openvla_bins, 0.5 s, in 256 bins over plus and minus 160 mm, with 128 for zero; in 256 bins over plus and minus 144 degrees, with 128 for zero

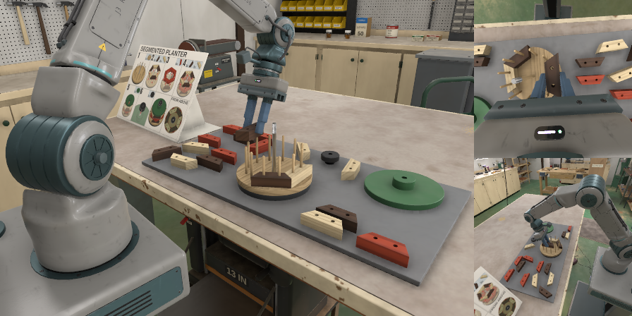R 39 -74 864, -23 97 11, -76 -25 60, 27. Base. Camera 426, -4 -91 -41

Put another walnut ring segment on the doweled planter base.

129 147 136 128 128 128 41 128 128 128
